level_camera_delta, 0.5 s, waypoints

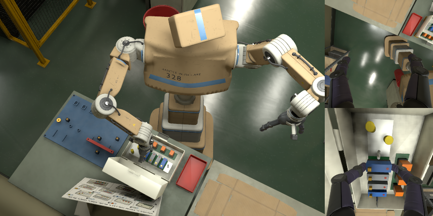R -104 1627 510, 0 100 0, 47 0 88, 49, tips 0 -33 145, 0 32 146. L 449 1201 471, 0 100 0, -100 0 8, 126, tips 0 75 146, 0 -74 147. Base. Camera 1718, -1 90 43, 100 1 0

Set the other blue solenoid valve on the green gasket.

R500507500499501501485t500526492i500462486 L500500500500500500500 B500500500
